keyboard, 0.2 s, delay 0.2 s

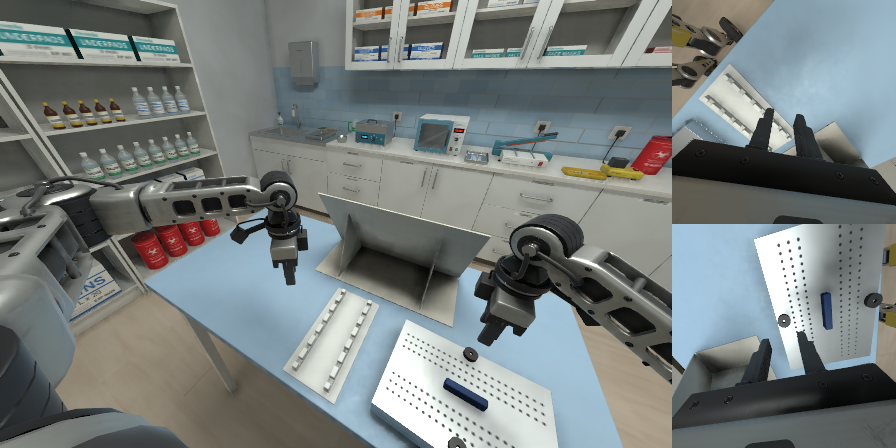R 283 394 243, 0 100 1, -55 0 -84, 37. L -104 382 369, 0 100 0, -14 0 99, 29. Base. Camera 538, 0 55 83, 100 0 0

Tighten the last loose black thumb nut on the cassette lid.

R> r2 q1
